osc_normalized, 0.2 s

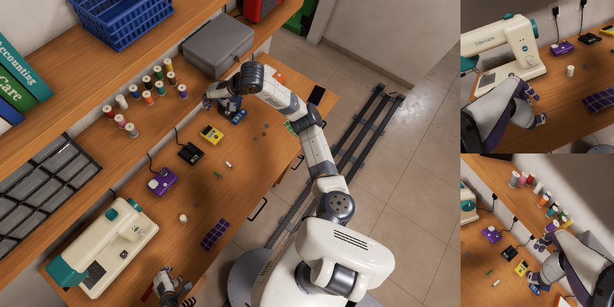R 575 -274 1306, -1 1 -100, 97 26 0, 52, tips 15 13 124, 23 80 126, 6 81 126, -10 40 66, -22 39 59. L 382 236 921, 0 -38 -93, -100 0 0, 18, tips 15 -24 124, 15 -70 125, 6 -44 74, -10 -40 66, -21 -39 60. Base. Camera 207 145 2098, 26 -35 -90, -78 -62 2

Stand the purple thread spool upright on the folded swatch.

[0.167, -0.089, 0.191, 0.000, 0.000, 0.000, -0.09, 0.000, 0.000, 0.000, 0.000, 0.000, 0.000, 0.000, 0.000, 0.000, 0.000, 0.000, 0.000, 0.000, 0.000, 0.000, 0.000, 0.000, 0.000, 0.000, 0.000, 0.000, 0.62, 0.000, 0.000, 0.000, 0.000, 0.000, 0.000, 0.000, 0.000, 0.000, 0.000, 0.000, 0.000, 0.000, 0.000, 0.000, 0.000, 0.000, 0.000]
